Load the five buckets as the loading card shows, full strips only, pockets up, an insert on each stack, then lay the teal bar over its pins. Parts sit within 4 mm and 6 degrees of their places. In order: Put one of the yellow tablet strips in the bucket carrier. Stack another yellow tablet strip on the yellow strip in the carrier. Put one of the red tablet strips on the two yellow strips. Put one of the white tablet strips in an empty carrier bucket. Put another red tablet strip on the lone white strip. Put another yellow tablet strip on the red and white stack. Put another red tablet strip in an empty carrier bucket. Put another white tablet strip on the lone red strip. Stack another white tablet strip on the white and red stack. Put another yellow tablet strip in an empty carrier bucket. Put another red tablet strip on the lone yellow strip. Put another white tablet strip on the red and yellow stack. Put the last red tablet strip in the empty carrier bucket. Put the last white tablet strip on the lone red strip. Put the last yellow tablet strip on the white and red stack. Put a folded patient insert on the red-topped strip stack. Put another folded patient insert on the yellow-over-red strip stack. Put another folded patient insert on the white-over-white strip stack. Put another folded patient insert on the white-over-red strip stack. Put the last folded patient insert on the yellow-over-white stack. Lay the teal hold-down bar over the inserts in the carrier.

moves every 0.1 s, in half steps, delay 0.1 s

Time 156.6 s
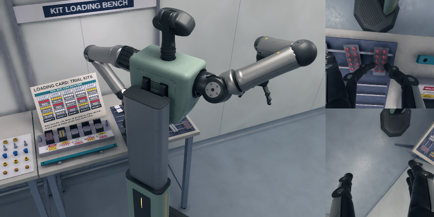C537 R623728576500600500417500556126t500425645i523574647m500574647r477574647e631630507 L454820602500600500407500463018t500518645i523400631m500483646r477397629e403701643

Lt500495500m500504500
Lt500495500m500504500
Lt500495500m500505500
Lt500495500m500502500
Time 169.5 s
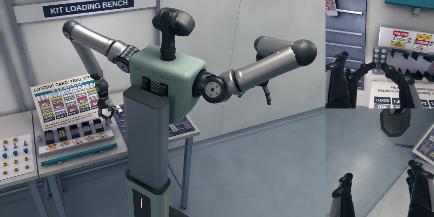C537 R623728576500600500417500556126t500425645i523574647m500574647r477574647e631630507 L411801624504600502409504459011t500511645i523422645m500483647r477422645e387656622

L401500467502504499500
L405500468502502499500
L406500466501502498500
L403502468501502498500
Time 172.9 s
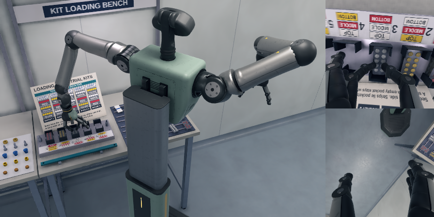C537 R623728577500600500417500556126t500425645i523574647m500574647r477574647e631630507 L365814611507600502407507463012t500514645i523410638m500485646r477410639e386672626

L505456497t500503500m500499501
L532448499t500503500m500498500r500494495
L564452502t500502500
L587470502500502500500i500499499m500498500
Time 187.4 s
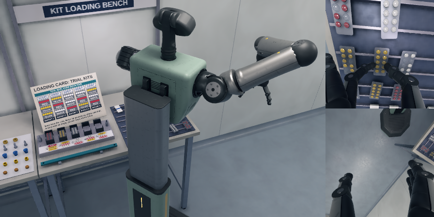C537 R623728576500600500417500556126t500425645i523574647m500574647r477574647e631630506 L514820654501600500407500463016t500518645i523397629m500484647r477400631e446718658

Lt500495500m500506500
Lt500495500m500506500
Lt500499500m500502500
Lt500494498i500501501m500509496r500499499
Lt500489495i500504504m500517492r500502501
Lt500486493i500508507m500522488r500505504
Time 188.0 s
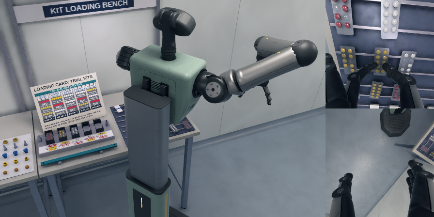C537 R623728576500600500417500556126t500425645i523574647m500574647r477574647e631630506 L514819654501600500407501463010t500515646i523397629m500488648r477400632e446718658

Lr500506505
Li500507505r500505503
Li500507505m500522489r500503502
Lr500502502
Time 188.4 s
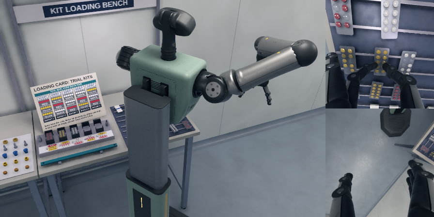C537 R623728576500600500417500556126t500425645i523574647m500574647r477574647e631630506 L514819654501600500407500463010t500515645i523407637m500488647r477409639e446718658

Li500507504r500506503
Lr500504502
Li500505503r500501500
L497500497i500506503
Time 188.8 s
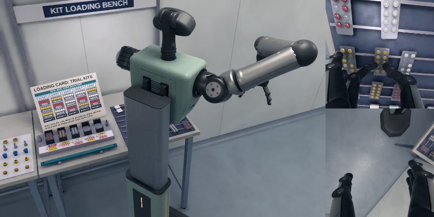C537 R623728576500600500417500556126t500425645i523574647m500574647r477574647e631630506 L514819654501600500407501463010t500515645i523414641m500488647r477417643e446718658

hold
hold
Li500504502
hold
L498490499
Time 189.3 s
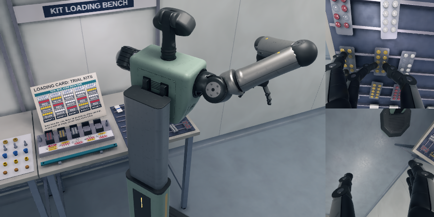C537 R623728576500600500417500556126t500425645i523574647m500574647r477574647e631630506 L514819653501600500407501463010t500515645i523420644m500488647r477417644e446718658

L497470497
L481452492
L454444485
L427452479
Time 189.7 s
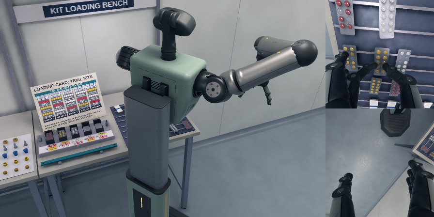C537 R623728576500600500417500556126t500425645i523574647m500574647r477574647e631630506 L511812652501600500407501463010t500515645i523422645m500488647r477417644e440714659

L408470473501500498500
L399486468
L397492468501500498500
L396494470
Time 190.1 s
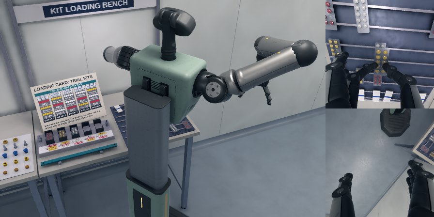C537 R623728576500600500417500556126t500425645i523574647m500574647r477574647e631630506 L491806647502600501407502463010t500515645i523422645m500488647r477417643e419706653

L396492470501500498500
L400492471501500496500
L401492469
L401490467501500498500
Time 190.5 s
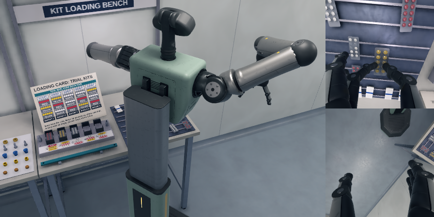C537 R623728576500600500417500556126t500425645i523574647m500574647r477574647e631630506 L468805641504600501407504463010t500515645i523422645m500488647r477417643e399693642

L403490468501500496500
L403492470
L403492470501500496500
L403492470e467424442
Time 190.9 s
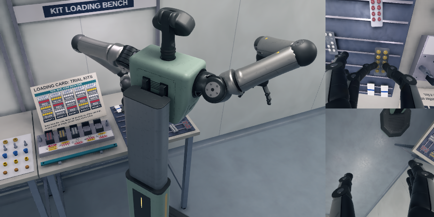C537 R623728576500600500417500556126t500425645i523574647m500574647r477574647e631630506 L447803635505600502407506463010t500515645i523422645m500488647r477417643e388675630

L400492471e474434445
L400494471503500497500
L397496468
L396496465501500496500
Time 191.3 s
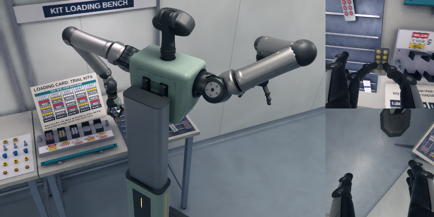C537 R623728576500600500417500556126t500425645i523574647m500574647r477574647e631630507 L425802629507600503407508463010t500515645i523422645m500488647r477417643e384661619

L397498468
L400498471501500498500
L396500470501500498500
L404502472
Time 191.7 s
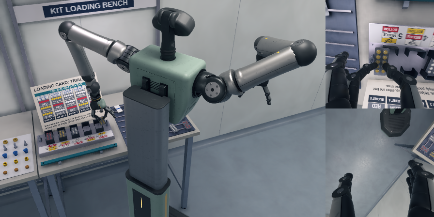C537 R623728576500600500417500556126t500425645i523574647m500574647r477574647e631630507 L402802623509599503407510463010t500515645i523422645m500488647r477417643e384654615

L410508474502500499500
L431514478e494516498
L460522486
L483522493
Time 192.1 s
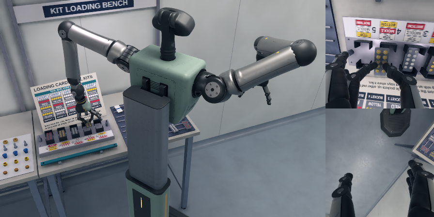C537 R623728576500600500417500556126t500425645i523574647m500574647r477574647e631629507 L384804619511599504408512464010t500515645i523422645m500488647r477417643e383657615

L497510497
hold
hold
hold
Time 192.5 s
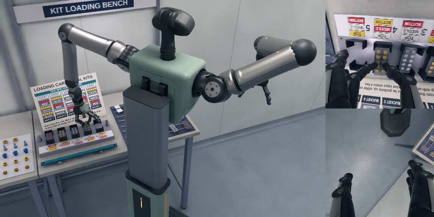C537 R623728577500600500417500556126t500425645i523574647m500574647r477574647e631629507 L383807618511599504408511464010t500515645i523422645m500488647r477417643e383659616

hold
hold
L501498496
hold
hold
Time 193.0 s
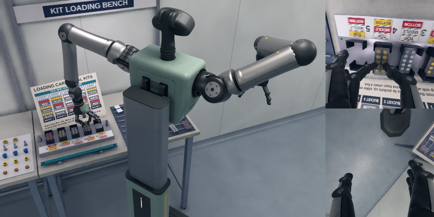C537 R623728577500600500417500556126t500425645i523574647m500574647r477574647e631629507 L383806618510599504408511464010t500515645i523422645m500488647r477417643e383659616

hold
L499510496
L500520494498500499500
L501526496
L501528498
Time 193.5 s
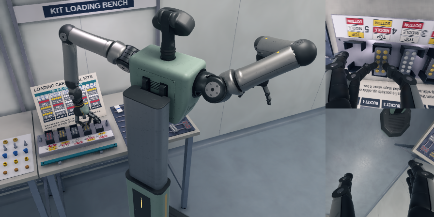C537 R623728576500600500417500556126t500425645i523574647m500574647r477574647e631629507 L383809617511599503408511464010t500515645i523422645m500488647r477417643e383663618

L501528496e507536527
L501524496
hold
L501502498
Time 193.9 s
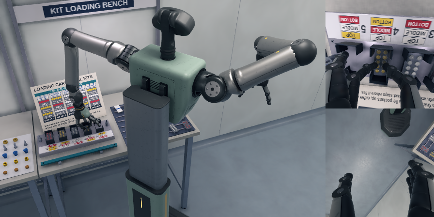C537 R623728577500600500417500556126t500425645i523574647m500574647r477574647e631629507 L383815617511599503408511463010t500515645i523422645m500488647r477417643e384668622

hold
hold
Lr500493495
L501496498t500490496i500494497m500515493
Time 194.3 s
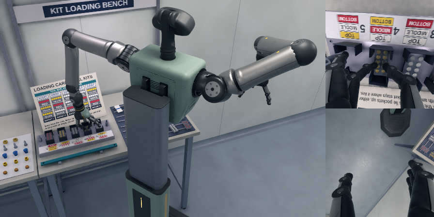C537 R623728576500600500417500556126t500425645i523574647m500574647r477574647e631629507 L383815617511599503408511463010t500515645i523422645m500488647r477417643e384668622

Lt500500498i500483490m500502497r500486490
L501492496t500506500i500482489m500493499r500481486
L501476496t500507500i500487491m500491500
L505458497t500502500i500489491m500495501r500489491
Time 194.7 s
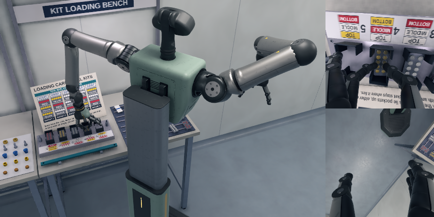C537 R623728577500600500417500556126t500425645i523574647m500574647r477574647e631629507 L383814617511599503408511464015t500518645i523406636m500486646r477405636e384666621

L524446495500498500500t500503500m500497500r500496496
L548442491t500502500m500498500r500498498
L574458488499498502500
L595482488499496504500
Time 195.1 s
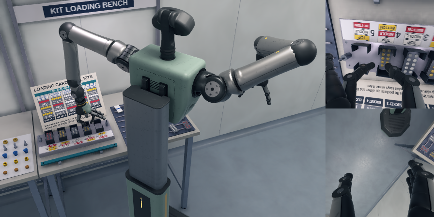C537 R623728576500600500417500556126t500425645i523574647m500574647r477574647e631629507 L390803616510599504408511463024t500521645i523398629m500480646r477398630e384654616

L605494489499496504500t500501500m500499500
L603498488499496504500
L604500487497496503500
L603500488497496503500
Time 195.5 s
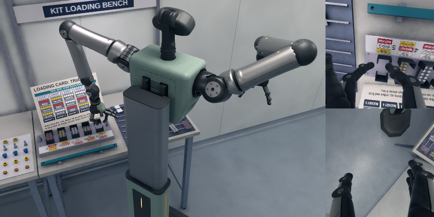C537 R623728577500600500417500556126t500425645i523574647m500574647r477574647e631629507 L414802614507600503409507460026t500522645i523398629m500479646r477398629e384658619

L604502487499496504500
L604508487499496504500
L604512487499496504500
L604514487499496504500
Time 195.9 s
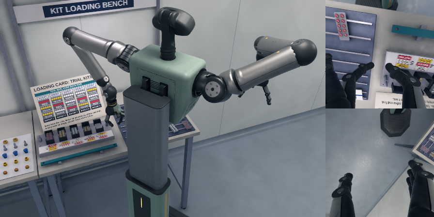C537 R623728576500600500417500556126t500425645i523574647m500574647r477574647e631629507 L437803611504600501410504457026t500523645i523398629m500479646r477398629e387674628

L604516487497496503500
L604518487497496503500
L593522489499496504500
L579524492e588600557
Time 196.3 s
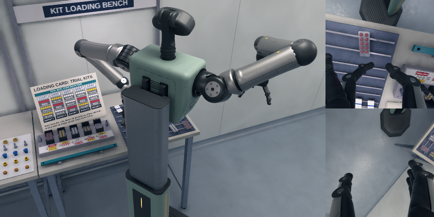C537 R623728576500600500417500556126t500425645i523574647m500574647r477574647e631629507 L460807608501600500411501454026t500523645i523398629m500479646r477398629e400699640

L558526494
L532526497
L512516495
L501506496
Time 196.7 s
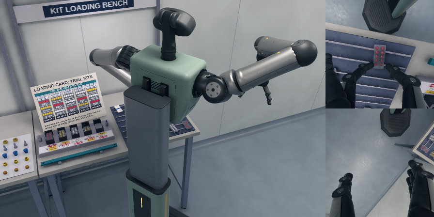C537 R623728576500600500417500556126t500425645i523574647m500574647r477574647e631630506 L471813607500600500412500453026t500523645i523398629m500479646r477398629e411710646

hold
hold
hold
hold
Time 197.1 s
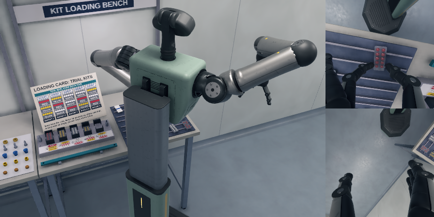C537 R623728576500600500417500556126t500425645i523574647m500574647r477574647e631630506 L471813607500600500411500453026t500523645i523398629m500479646r477398629e411710646

L498498499
L498500501
hold
hold
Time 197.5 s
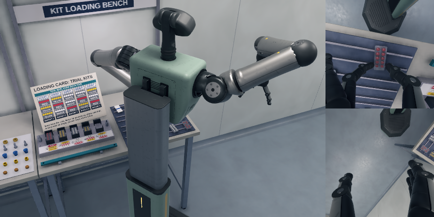C537 R623728576500600500417500556126t500425645i523574647m500574647r477574647e631630506 L471813607500600500412500453026t500523645i523398629m500479646r477398629e410709646

hold
L500514500
L500530500
L499532498
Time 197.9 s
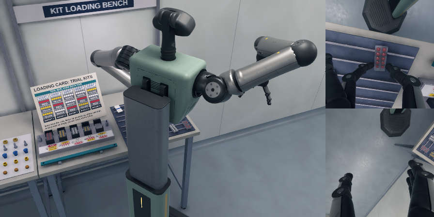C537 R623728576500600500417500556126t500425645i523574647m500574647r477574647e631630506 L471817608500600500412500453026t500523645i523398629m500479646r477398629e411711645

L499524498
L500512500
hold
hold
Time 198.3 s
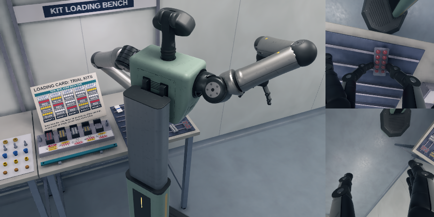C537 R623728576500600500417500556126t500425645i523574647m500574647r477574647e631630506 L471820608500600500411500453026t500523645i523398629m500479646r477398629e411712645

Lt500498500m500501500
Lt500495500m500505500
hold
L499500498t500495500m500505500
Lt500495500m500505500
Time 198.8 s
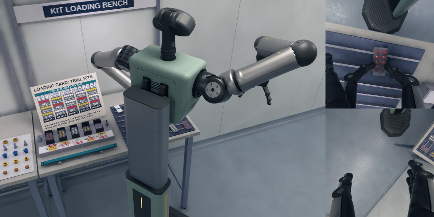C537 R623728576500600500417500556126t500425645i523574647m500574647r477574647e631630506 L471820608500600500412500453018t500518645i523398629m500483647r477398629e411712645

Lt500495500m500505500
Lt500495500m500505500
Lt500495500m500505500
Lt500495500m500506500
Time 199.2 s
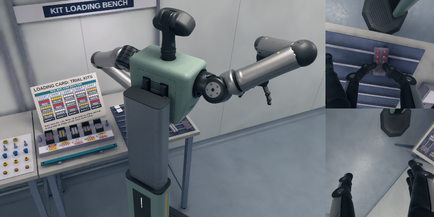C537 R623728576500600500417500556126t500425645i523574647m500574647r477574647e631630506 L471819608501600500412500453011t500514645i523398629m500486647r477398629e411712645

Lt500497499i500500501m500506498
Lt500492496i500504503m500514494r500505504
L499500498t500487493i500506505m500521489r500506505
L496482499t500486493i500509507m500522489r500506505
L490462499i500506505r500506505
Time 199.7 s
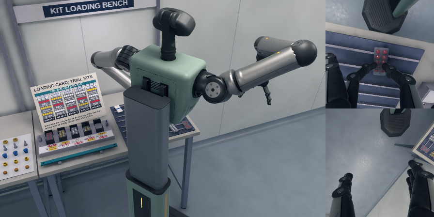C537 R623728576500600500417500556126t500425645i523574647m500574647r477574647e631630506 L471819608500600500412500453010t500514645i523405635m500486647r477402633e411711645

L464448502i500503502r500506505
L438444505500502500500i500501501r500507505
L415456506r500507504
L398470506501504498500i500503502r500504503
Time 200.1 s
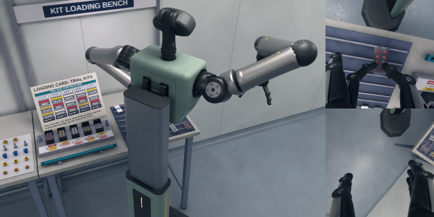C537 R623728576500600500417500556126t500425645i523574647m500574647r477574647e631630506 L462808609501600500411500454010t500514645i523410639m500486647r477409639e398695639

L394476507503504497500i500502501r500505503
L395478509503504497500
L399482510501504496500i500501501r500502501
L397486510501504496500i500503502r500502501e478412446
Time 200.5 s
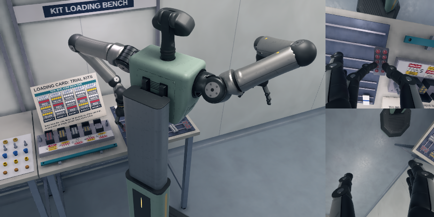C537 R623728576500600500417500556126t500425645i523574647m500574647r477574647e631630507 L439803611502600501410502457010t500514645i523412641m500486647r477415642e386671626

L399492510503504497500
L397494510503504497500i500501500r500502501
L396498505501504498500
L394502505501504498500i500500499r500502501
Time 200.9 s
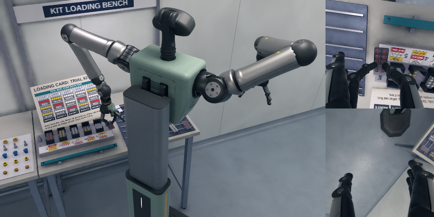C537 R623728576500600500417500556126t500425645i523574647m500574647r477574647e631629507 L416801614504600502409505459010t500514645i523415642m500486647r477416643e384657618

L396502505502504499500i500503502
L396502507502504499500i500505503
L405506506501504498500e498498493
L415510506i500502501r500501500e497508497
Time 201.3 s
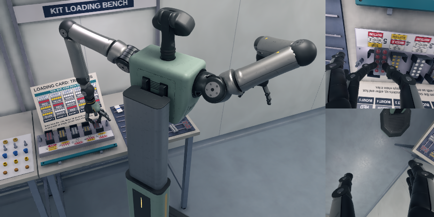C537 R623728576500600500417500556126t500425645i523574647m500574647r477574647e631630507 L393802616506600503408507463010t500514645i523417644m500486647r477418644e384654616

L444518505
L473524500r500502500
L492518498r500503501
hold
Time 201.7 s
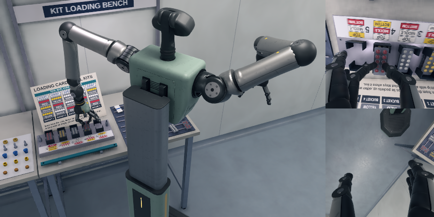C537 R623728576500600500417500556126t500425645i523574647m500574647r477574647e631630507 L383807618507600502407507463010t500514645i523419644m500486647r477420644e384659618

hold
hold
hold
hold
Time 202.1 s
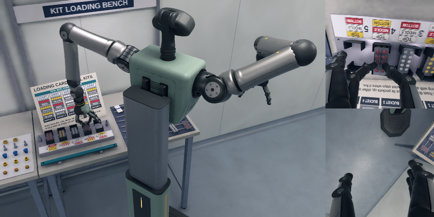C537 R623728576500600500417500556126t500425645i523574647m500574647r477574647e631630507 L383807618506600502407507463010t500514645i523419644m500486647r477422645e384659618

hold
L501498496
hold
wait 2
L500506500
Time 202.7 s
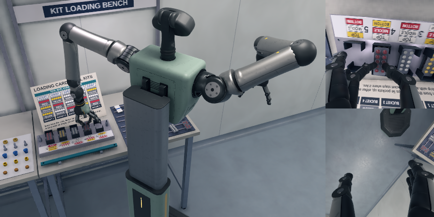C537 R623728576500600500417500556126t500425645i523574647m500574647r477574647e631630507 L383807617506600502407507463010t500514645i523419644m500486647r477422645e384659618

L500516500
L500522500
L498524499
L499524498
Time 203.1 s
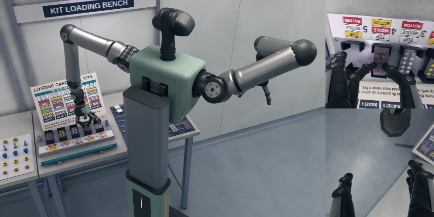C537 R623728576500600500417500556126t500425645i523574647m500574647r477574647e631630507 L383811618506600502407507463010t500514645i523419644m500486647r477422645e384663620

L499518496
L499510498
hold
hold
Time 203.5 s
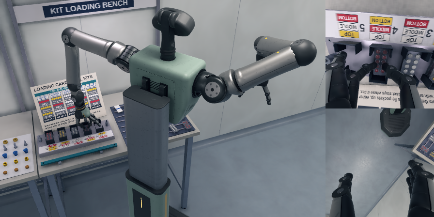C537 R623728576500600500417500556126t500425645i523574647m500574647r477574647e631630507 L383814618506600502407507463010t500514645i523419644m500486647r477422645e384666622

L501498498
Lt500491496i500495497m500515493r500494497
L501496498t500501499i500485491m500503497r500484491
L501492496t500507500i500485490m500494499r500484491
L501474496t500508500i500489492m500492500r500483489
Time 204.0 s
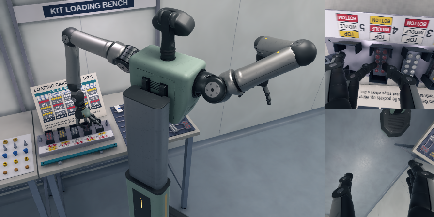C537 R623728576500600500417500556126t500425645i523574647m500574647r477574647e631630507 L383814618506600502407507463011t500515645i523409639m500487646r477412640e384666621

L505456497t500503500m500497501r500488491
L529446500t500503500i500495496m500497500
L562450503500498500500t500503500m500498500
L586470504
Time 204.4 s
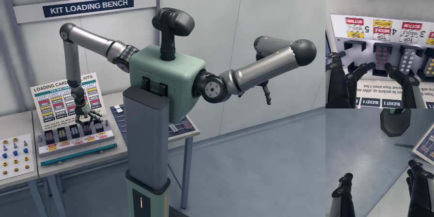C537 R623728576500600500417500556126t500425645i523574647m500574647r477574647e631630507 L387805618506600503407507463022t500520645i523405635m500481646r477398630e384655617

L600490506t500502500i500496497
L605498510499498502500i500496497e497520503
L607498510i500496496
L609498511500498500500i500497497
